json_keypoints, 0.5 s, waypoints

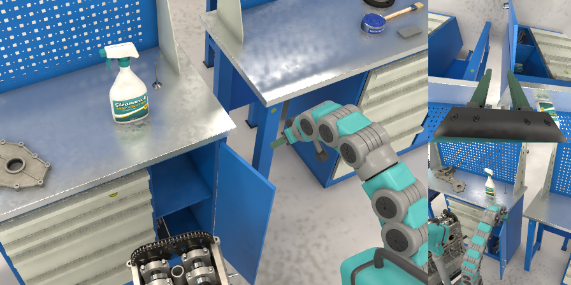R 522 -15 901, 48 3 -87, -7 100 0, 36. Camera -192 603 2029, 55 -31 -78, -46 -89 3
{"arm": {"points": [463.4, -19.2, 1005.5, 523.6, -43.0, 900.7, 519.5, 12.8, 900.6]}}

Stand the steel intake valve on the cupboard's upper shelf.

{"arm": {"points": [588.3, 77.8, 1020.9, 685.1, 65.5, 945.7, 675.9, 120.7, 945.7]}}
